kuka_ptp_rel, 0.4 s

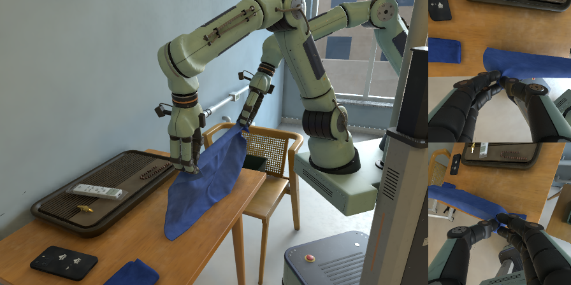R joints -76 50 -1 82 3 50 85, 188 465 998, -13 49 -86, 81 -45 -37, 0, tips 0 -14 176, 15 4 178, -15 5 177. L joints 115 4 1 87 -11 91 -4, -71 724 1003, 15 -4 -99, 76 -63 14, 0, tips 0 11 177, 15 -7 178, -15 -8 178. Torso joints 400. Camera -782 873 1384, 87 -26 -41, -30 -95 -4

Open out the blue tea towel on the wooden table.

R: PTP_REL {A1 -0.66, A2 -8.20, A3 1.12, A4 5.13, A5 4.31, A6 -2.73, A7 3.68}
L: PTP_REL {A1 -0.93, A2 3.53, A3 -12.21, A4 -12.25, A5 -3.49, A6 25.21, A7 -22.59}
